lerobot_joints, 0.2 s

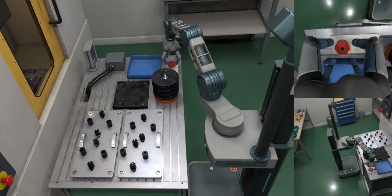R joints 61 5 50 62 0 67 -109, 346 -604 68, 0 0 -100, 73 69 0, 77, tips 0 -48 157, 48 0 158, 0 48 158, -48 0 158. Torso joints 590. Base. Camera 304 899 1203, 11 -70 -70, -99 -7 -9
{"j1.pos": 60.8, "j2.pos": 5.0, "j3.pos": 50.4, "j4.pos": 62.3, "j5.pos": 0.3, "j6.pos": 67.1, "j7.pos": -109.3, "grip.pos": 48, "thumb_x.pos": 0.0, "thumb_y.pos": -48.3, "thumb_z.pos": 157.1, "index_x.pos": 47.7, "index_y.pos": 0.0, "index_z.pos": 157.7, "middle_x.pos": 0.0, "middle_y.pos": 47.5, "middle_z.pos": 157.5, "ring_x.pos": -47.6, "ring_y.pos": 0.0, "ring_z.pos": 157.5, "t1.pos": 590.1, "forward.pos": 0.0, "left.pos": 0.0, "turn_left.pos": 0.0}

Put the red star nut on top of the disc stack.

{"j1.pos": 60.8, "j2.pos": 5.0, "j3.pos": 51.2, "j4.pos": 62.7, "j5.pos": 0.3, "j6.pos": 66.0, "j7.pos": -109.3, "grip.pos": 42, "thumb_x.pos": 0.0, "thumb_y.pos": -44.3, "thumb_z.pos": 156.6, "index_x.pos": 42.7, "index_y.pos": 0.0, "index_z.pos": 156.7, "middle_x.pos": 0.0, "middle_y.pos": 42.6, "middle_z.pos": 156.5, "ring_x.pos": -42.7, "ring_y.pos": 0.0, "ring_z.pos": 156.5, "t1.pos": 590.1, "forward.pos": 0.0, "left.pos": 0.0, "turn_left.pos": 0.0}
